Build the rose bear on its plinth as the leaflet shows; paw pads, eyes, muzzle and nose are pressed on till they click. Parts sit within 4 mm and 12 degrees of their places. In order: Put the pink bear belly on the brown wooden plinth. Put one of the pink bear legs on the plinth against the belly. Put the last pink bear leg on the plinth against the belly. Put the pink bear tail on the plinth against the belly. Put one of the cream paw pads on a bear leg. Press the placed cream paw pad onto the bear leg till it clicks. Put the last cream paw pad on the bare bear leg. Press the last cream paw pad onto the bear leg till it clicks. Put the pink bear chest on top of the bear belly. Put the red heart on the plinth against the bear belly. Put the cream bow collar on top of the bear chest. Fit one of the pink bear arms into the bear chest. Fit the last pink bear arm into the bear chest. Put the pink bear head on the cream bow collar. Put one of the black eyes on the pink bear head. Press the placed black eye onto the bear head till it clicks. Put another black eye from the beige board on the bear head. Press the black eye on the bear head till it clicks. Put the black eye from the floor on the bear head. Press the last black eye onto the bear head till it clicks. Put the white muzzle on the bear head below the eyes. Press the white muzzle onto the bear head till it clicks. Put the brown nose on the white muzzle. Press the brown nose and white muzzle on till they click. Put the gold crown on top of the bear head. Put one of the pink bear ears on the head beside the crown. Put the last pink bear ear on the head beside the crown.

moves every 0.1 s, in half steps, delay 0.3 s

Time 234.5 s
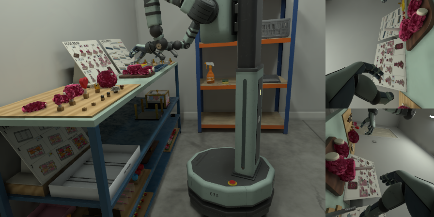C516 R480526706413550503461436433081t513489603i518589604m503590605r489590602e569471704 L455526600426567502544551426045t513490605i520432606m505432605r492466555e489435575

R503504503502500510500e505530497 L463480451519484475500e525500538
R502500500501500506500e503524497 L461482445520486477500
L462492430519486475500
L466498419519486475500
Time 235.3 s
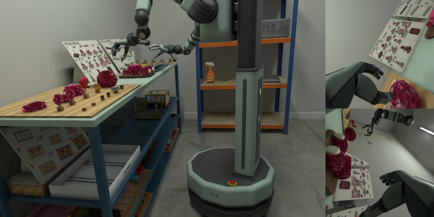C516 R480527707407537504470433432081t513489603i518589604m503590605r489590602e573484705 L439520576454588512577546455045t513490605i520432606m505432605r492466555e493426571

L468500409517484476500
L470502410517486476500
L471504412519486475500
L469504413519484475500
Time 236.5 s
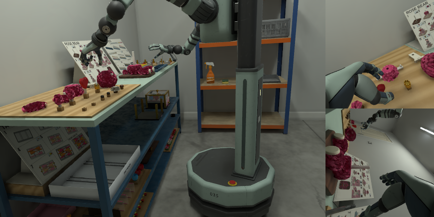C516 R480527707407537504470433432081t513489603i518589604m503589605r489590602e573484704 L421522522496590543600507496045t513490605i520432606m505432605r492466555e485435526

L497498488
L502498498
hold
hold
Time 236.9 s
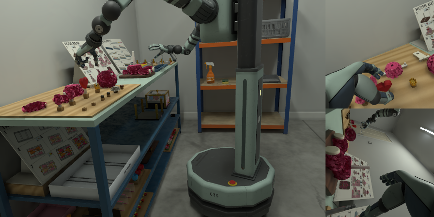C516 R480527707407537504470433432081t513489603i518589604m503589605r489590602e573484704 L419522516500588547600500499045t513490605i520432606m505432605r492466555e486440519

hold
hold
R504498501 L504496501
L505496503
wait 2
R502498500
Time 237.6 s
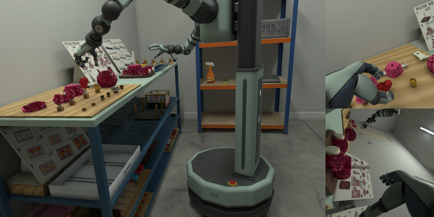C516 R480527707407537504470433432081t513489603i518589604m503589605r489590602e573484704 L419522516500589546600501499045t513490605i520432606m505432605r492466555e486440519

B500501499
B503508490
B507521474
B512535458
B516542448
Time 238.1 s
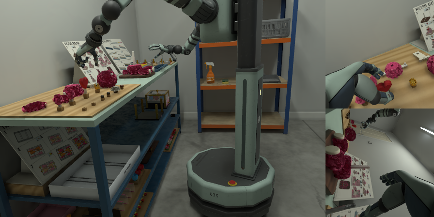C516 R480526708407537504470433432081t513489603i518589604m503589605r489590602e573485704 L419522516500589546600501499045t513490605i520432606m505432605r492466555e486440519

B516542448
B513535457
B508523473
hold
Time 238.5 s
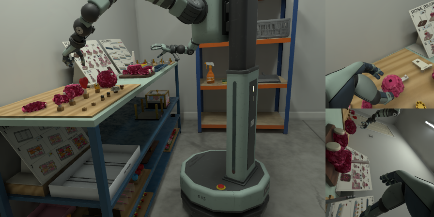C516 R484526711409537517461433437081t513489603i518589604m503590605r489590602e576485697 L398522530506588546599500486045t513490605i520432606m505432605r492466555e467440523

hold
hold
hold
hold
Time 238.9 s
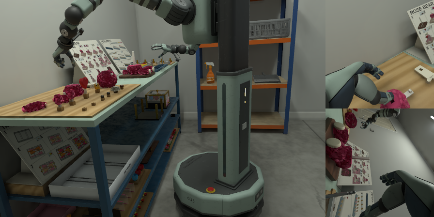C516 R486527713410537523457433440081t513489603i518589604m503590605r489590602e577485691 L387522537509589545598500479045t513490605i520432606m505432605r492466555e454439527

hold
hold
hold
hold
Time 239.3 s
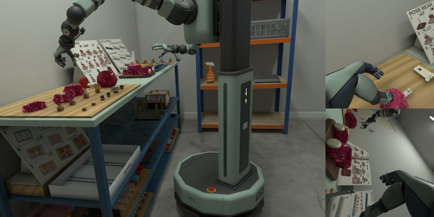C516 R486526713410537523457433440081t513489603i518589604m503589605r489590602e577485691 L388522537509589545598500479045t513490605i520432606m505432605r492466555e454440527

hold
Li500499500
Lt500508500i500489498m500494500r500500503
Lt499522498i499474494m500481498r499496519
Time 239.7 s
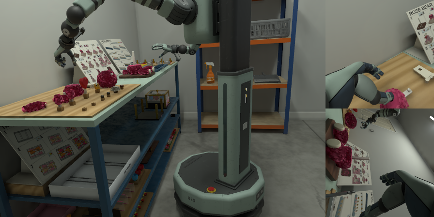C516 R487526713410537523457433440081t513489603i518589604m503589605r489590602e577485691 L388522537509589546598501479045t513490605i520432606m505432605r492466555e454440527

Lt498534491i498465488m499467492r497468540
Lt498532487i498469486m498467489r497435534
Lt499522487i498481489r498433516
Lt501510491m499488492r501450494
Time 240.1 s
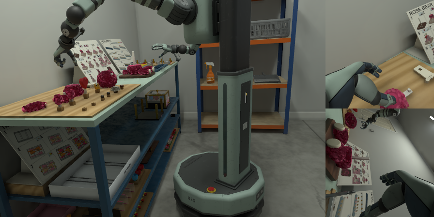C516 R486527713410537523457433440081t513489603i518589604m503590605r489590602e577485691 L388522537509589546598501479072t512503605i520415603m505421605r492466566e454440527

Lt502504495m500493495r501478491
Lr501490494
L502502500t501498502i500504503m500504504r500502503
R504500499 L502512500t500494505i500507506m500509507r500508507
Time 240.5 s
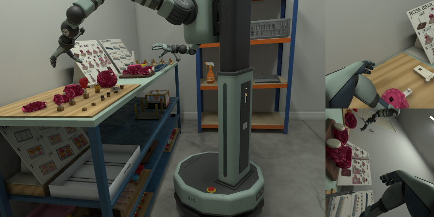C516 R486526713410537523457433440081t513489603i518589604m503589605r489590602e577485691 L388522537509589546598501479081t512530591i518390590m503392593r489396592e454440527

R504502499 L502524500t500491507i500510508m500512509r500511509
R502504500e506514499 L502534500t500490507i500506504m500506504r500505503
R502508500e508518498 L502542500t500493505i500506504m500505503r500504503
R504510499e503518497 L504552499t500500501i500503501m500501500r500502501
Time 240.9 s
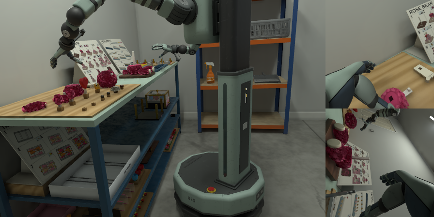C516 R487527713410537523457433440081t513489603i518589604m503590605r489590602e577485691 L388524537509589546598501479081t513527593i517395594m504396596r490396594e454441527

R502510500e501518496 L504558501500498500500t500507495i500501500r500500501
R504512499e501520496 L504562501t500504497i500502501m500501500r500501500
R504512499e501520496 L504560499t500498501m500501501
R504508499e502516498 L504550499t500496502
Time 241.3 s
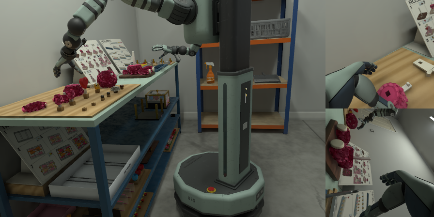C516 R487529713410537523457433440081t513489603i518589604m503590605r489590602e579487691 L388535537509589546598500479081t513520598i517401598m504402600r490401597e451447525

R504504499e503514497 L504542501t500497502
R504502499e503512497 L504530501t500497501i500499499
R504502499e502510498 L502520502i500502501m500501500
Re498510498 L502514500t500501499i500499500m499500500
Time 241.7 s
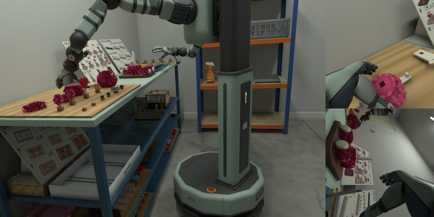C516 R487531713410537523457433440081t513489603i518589604m503589605r489590602e579490690 L388548538509588546598500480081t513521598i517403599m504402601r490402597e449457523

R502500500 L502508500t499500500i500498499
L502502502t500496502i501500500m500501500
Lt500493503i500502501m500502501
hold
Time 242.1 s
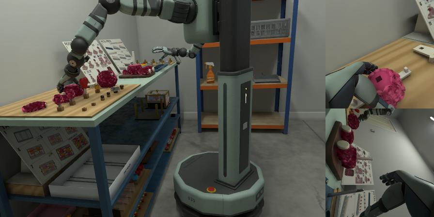C516 R487532713410537523457433440081t513489603i518589604m503589605r489590602e580492690 L388553538509589546598500480081t513519598i517403599m503403601r490402597e448461522

Lt500503499i500500501m500499500
L502498500t500503499i500501501m500501501r500502501
Lt500500501i500504503m500504503r500504503
Lt500497502i500507504
Li500508504m500505503r500504503
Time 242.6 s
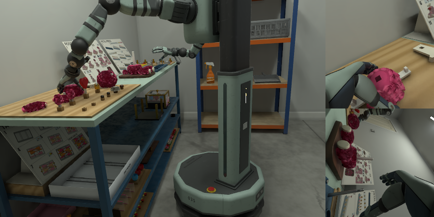C516 R487532713410537523457433440081t513489603i518589604m503589605r489590602e580492690 L388553538509589546598500480081t513514600i518404600m503404601r490402597e448462522

Lt500496502i500508503m500506501r500505503
Lt500496502i500506502m500506501r500505502
Lt500496502m500505500r500506501
Lt500496501i500505500m500505500r500506500
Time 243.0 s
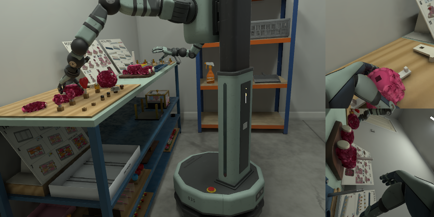C516 R487532713410537523457433440081t513489603i518589604m503589605r489590602e580492690 L388553538509589546598500480081t513514601i518409603m503408604r490406600e448462522

Lt501500500i500505500m500501500r500505500
Lt500497501i500501500m500501500r500506500
Lt500489503i500502501m500503501
Lt500481504i500505502m500505501
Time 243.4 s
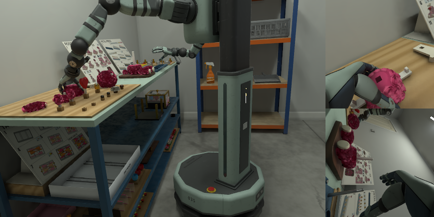C516 R487532713410537523457433440081t513489603i518589604m503590605r489590602e580492690 L388553538509589546598500480081t513512603i518415605m503413605r490413602e448462522

Lt499480504i500508502m500506501
Lt499479504i500511501m501509500r500504501
Li499512501m501510500
hold
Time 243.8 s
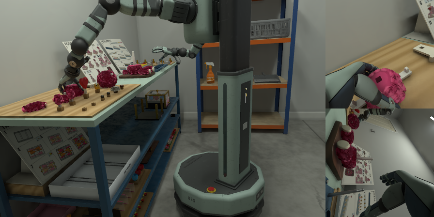C516 R487532713410537523457433440081t513489603i518589604m503589605r489590602e580492690 L388553538509589546598500480081t513510603i518416606m503413605r490416602e448462522

Li499510501
Lt498479504m500508501
hold
L504496499
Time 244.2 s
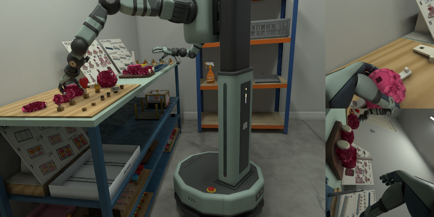C516 R487532713410537523457433440081t513489603i518589604m503589605r489590602e580492690 L388553538509589546598500480081t513510603i518418605m503414605r490417602e448462522

L504492499
L502484500
L500472500
L500468500
L502480500
hold
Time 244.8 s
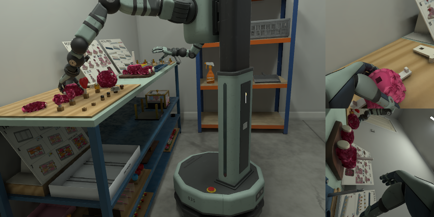C516 R487532713410537523457433440081t513489603i518589604m503590605r489590602e580492690 L388551538509589546598500480081t513510603i518417605m503414605r489416602e448460523

hold
L504468507
L503434514
L504412520
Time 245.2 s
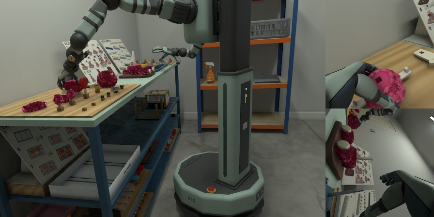C516 R487532713410537523457433440081t513489603i518589604m503589605r489590602e580492690 L388547538509589546598500480081t513510603i518417605m503414605r489416602e449457523

L505406523
L508408527
L511418532
L516430546
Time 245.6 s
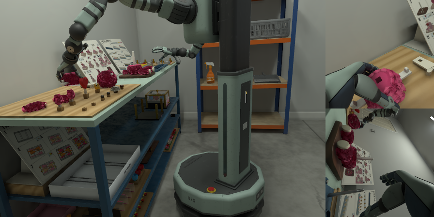C516 R487532713410537523457433440081t513489603i518589604m503590605r489590602e580492690 L388536540509589546598500480081t513510603i518417605m503414605r489416602e451447527

L522444561
L526460574500502500500
L530474581
L531480587
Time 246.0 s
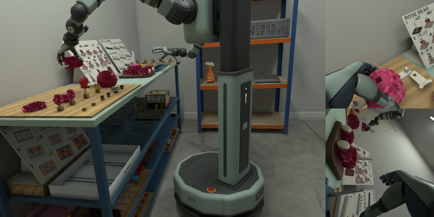C516 R487532713410537523457433440081t513489603i518589604m503589605r489590602e580492690 L390518548509589546598500480081t513510603i518418605m503414605r489416602e456433534

L532480591500502500500t498480503m501509500r501503500e530478569
L532478591
L534480591500502498500
L532480591r501504501
